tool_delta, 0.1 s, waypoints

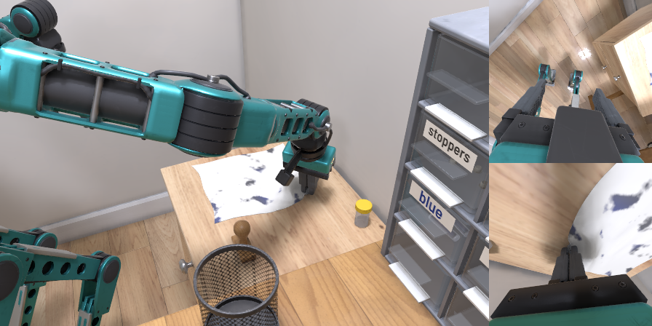R 106 617 707, 7 97 24, -90 -5 44, 6. L -397 455 780, 0 100 0, 91 0 -41, 94. Camera 633, -3 61 79, 100 6 0

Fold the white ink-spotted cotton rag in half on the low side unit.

R501501502500502500496 L500500500
